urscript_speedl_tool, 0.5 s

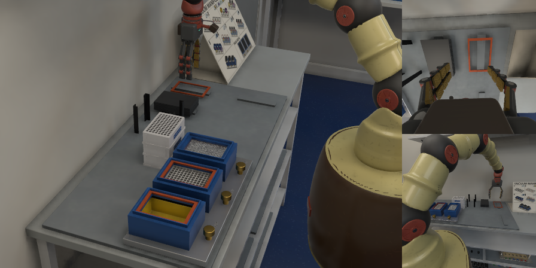R -11 771 1647, 0 100 -2, 33 1 94, 99. Base. Camera 1752, 2 53 85, 100 -3 0

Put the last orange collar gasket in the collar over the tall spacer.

speedl(in_tool([0.028, 0.073, 0.123, 0.00, 0.00, 0.00]), a=5)
rq_move(64)
set_base([0.000, 0.000, 0.000])
